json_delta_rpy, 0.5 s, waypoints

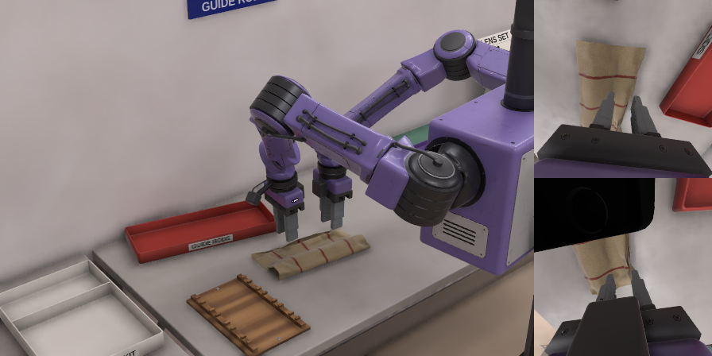R 498 -20 854, 0 0 -100, 97 -23 0, 30. L 532 97 859, -1 -9 -100, 97 -23 1, 31. Base. Camera -566 1211 1815, 64 -61 -46, -70 -71 -2

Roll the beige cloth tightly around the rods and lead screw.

{"right": {"position": {"x": -43.3, "y": 0.7, "z": 9.9}, "rotation": {"roll": -0.1, "pitch": 0.2, "yaw": 0.3}, "grip": 0.51}, "left": {"position": {"x": -53.7, "y": -19.2, "z": 9.9}, "rotation": {"roll": -6.6, "pitch": 1.8, "yaw": -0.6}, "grip": 0.51}, "base": {"forward": -0.2, "left": 0.0, "turn_left": 0.0}}
